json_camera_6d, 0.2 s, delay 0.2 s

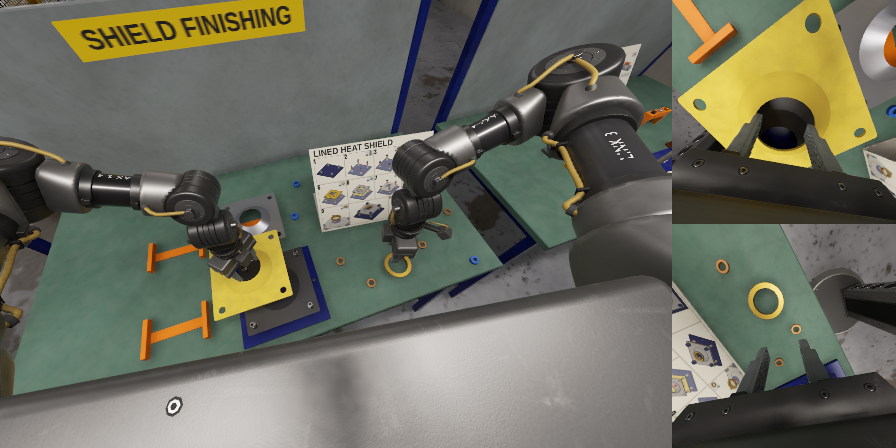R 154 71 639, 0 53 85, 0 85 -53, 42. L -251 120 663, 0 53 85, 43 -77 48, 59. Base. Head -10 58. Camera 773, 0 -53 -85
{"right": {"position": [0.154, 0.071, 0.639], "rotation": [1.000, 0.003, 0.000, -0.003, 0.849, -0.529], "gripper": 0.042}, "left": {"position": [-0.251, 0.120, 0.663], "rotation": [-0.901, -0.368, 0.230, 0.434, -0.765, 0.475], "gripper": 0.059}, "base": [0.000, 0.000, 0.000], "head": [-0.174, 1.013]}

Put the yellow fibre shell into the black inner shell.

{"right": {"position": [0.154, 0.071, 0.639], "rotation": [1.000, 0.003, 0.000, -0.003, 0.849, -0.529], "gripper": 0.042}, "left": {"position": [-0.182, 0.149, 0.659], "rotation": [-0.900, -0.368, 0.233, 0.436, -0.764, 0.475], "gripper": 0.063}, "base": [0.000, 0.000, 0.000], "head": [-0.173, 1.013]}
